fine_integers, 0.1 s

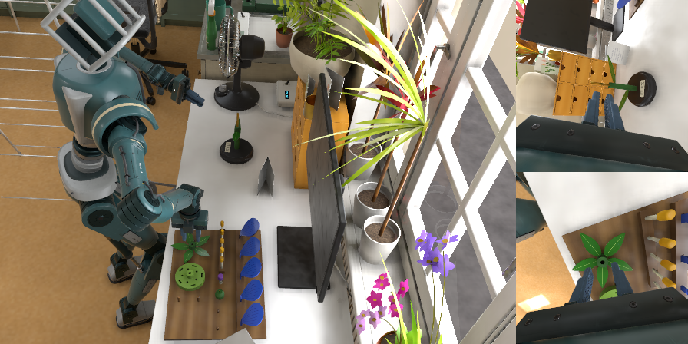R 171 -377 803, 0 0 -100, 88 -48 0, 34. L 401 109 945, 54 -80 -24, -14 20 -97, 11. Base. Camera -127 -1315 2111, 35 61 -71, 89 -44 6
17128,-37724,80334,-27016,-15951,-15,3398,40143,10935,94546,-6556,21276,-16629,1108,0,0,0

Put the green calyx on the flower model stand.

17262,-37767,80034,-27016,-15954,-17,3398,40146,10935,94552,-6555,21275,-16629,1108,11,-1,-2
